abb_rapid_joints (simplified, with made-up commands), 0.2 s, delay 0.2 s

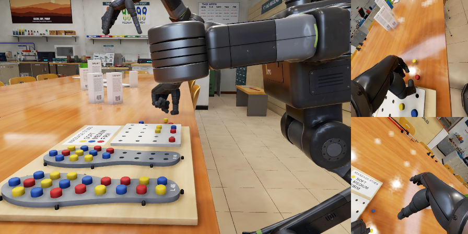R joints 112 27 -64 86 -113 102 -129, 583 -119 322, 0 0 -100, 100 0 0, 96, tips 15 -12 123, 21 106 124, 4 106 125, -13 107 122, -28 104 102. L joints 92 22 -90 116 57 -63 45, 419 -66 44, 0 1 -100, -59 81 1, 12, tips 17 -28 106, 17 -66 108, 7 -44 74, -10 -40 66, -21 -39 59. Torso joints 180. Camera 346 770 230, 6 -97 -22, -100 -6 1
T_ROB_R: MoveAbsJ [112.2,26.7,-63.9,85.7,-113.2,102.0,-128.5], v10, fine, tool0;
T_ROB_R: g_MoveTo 96.0;
T_ROB_R: Set_thumb [14.9,-11.9,123.1];
T_ROB_R: Set_index [21.1,105.6,124.2];
T_ROB_R: Set_middle [3.9,106.2,125.3];
T_ROB_R: Set_ring [-12.6,106.7,121.6];
T_ROB_R: Set_little [-28.2,104.3,102.2];
T_ROB_L: MoveAbsJ [92.0,22.4,-89.8,115.8,57.1,-63.2,45.1], v10, fine, tool0;
T_ROB_L: g_MoveTo 11.6;
T_ROB_L: Set_thumb [17.4,-28.1,106.4];
T_ROB_L: Set_index [17.3,-65.8,108.2];
T_ROB_L: Set_middle [6.6,-43.6,74.3];
T_ROB_L: Set_ring [-10.2,-39.9,66.1];
T_ROB_L: Set_little [-21.5,-38.8,59.3];
Set_torso [180.3];

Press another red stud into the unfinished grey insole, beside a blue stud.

T_ROB_R: MoveAbsJ [112.3,26.7,-63.8,85.7,-113.1,102.0,-128.5], v10, fine, tool0;
T_ROB_L: MoveAbsJ [90.1,21.7,-92.0,115.0,53.8,-61.0,46.0], v50, fine, tool0;
T_ROB_L: g_MoveTo 11.8;
T_ROB_L: Set_thumb [17.5,-27.3,106.1];
T_ROB_L: Set_index [17.0,-65.2,108.1];
T_ROB_L: Set_middle [6.6,-43.7,73.7];
T_ROB_L: Set_ring [-10.2,-39.8,66.0];
T_ROB_L: Set_little [-21.4,-39.3,59.2];
